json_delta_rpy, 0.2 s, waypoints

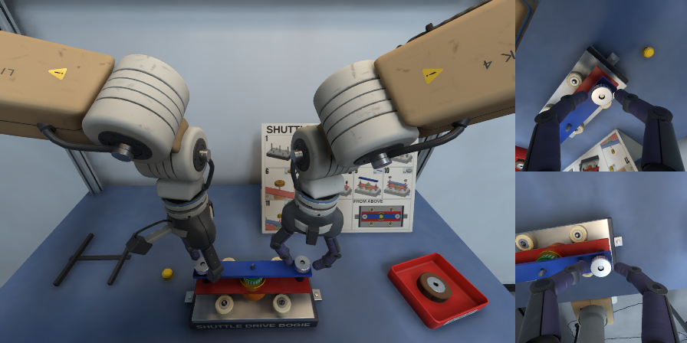R 347 -85 133, 0 0 -100, -18 -98 0, 36, tips 0 -26 146, 0 26 147. L 343 98 133, 0 0 -100, 72 69 0, 36, tips 0 26 146, 0 -26 147. Base. Camera 112 0 506, 81 -1 -59, -1 -100 0

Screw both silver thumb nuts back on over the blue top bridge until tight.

{"right": {"position": {"x": 0.4, "y": 0.1, "z": -0.1}, "rotation": {"roll": 0.0, "pitch": 0.0, "yaw": 28.1}, "thumb": {"thumb_x": 0.0, "thumb_y": 0.5, "thumb_z": 0.1}, "index": {"index_x": 0.0, "index_y": -0.4, "index_z": -0.1}}, "left": {"position": {"x": 0.3, "y": 0.2, "z": -0.3}, "rotation": {"roll": 0.1, "pitch": 0.1, "yaw": 28.1}, "thumb": {"thumb_x": 0.0, "thumb_y": -0.6, "thumb_z": 0.0}, "index": {"index_x": 0.0, "index_y": -0.1, "index_z": -0.1}}, "base": {"forward": 0.2, "left": 0.0, "turn_left": 0.0}}
